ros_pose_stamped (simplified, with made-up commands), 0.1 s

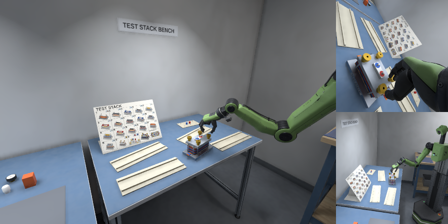R 595 -289 140, 5 -26 -97, 100 -4 7, 36, tips 15 21 124, 24 72 125, 6 72 125, -10 40 66. Base. Camera 539 613 559, 32 -89 -32, -94 -33 1
pose: {position: {x: 0.5950, y: -0.2891, z: 0.1398}, orientation: {x: 0.717, y: 0.684, z: -0.069, w: 0.112}}
gripper: {position: 0.0361}
thumb: {thumb_x: 0.0154, thumb_y: 0.0210, thumb_z: 0.1242}
index: {index_x: 0.0238, index_y: 0.0721, index_z: 0.1252}
middle: {middle_x: 0.0061, middle_y: 0.0721, middle_z: 0.1252}
ring: {ring_x: -0.0101, ring_y: 0.0399, ring_z: 0.0661}
base: {forward: 0.0000, left: 0.0000, turn_left: 0.000}

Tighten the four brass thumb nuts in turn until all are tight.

pose: {position: {x: 0.5861, y: -0.2828, z: 0.1302}, orientation: {x: 0.652, y: 0.736, z: -0.115, w: 0.140}}
thumb: {thumb_x: 0.0153, thumb_y: 0.0211, thumb_z: 0.1242}
index: {index_x: 0.0236, index_y: 0.0724, index_z: 0.1258}
middle: {middle_x: 0.0061, middle_y: 0.0720, middle_z: 0.1252}
ring: {ring_x: -0.0101, ring_y: 0.0399, ring_z: 0.0662}
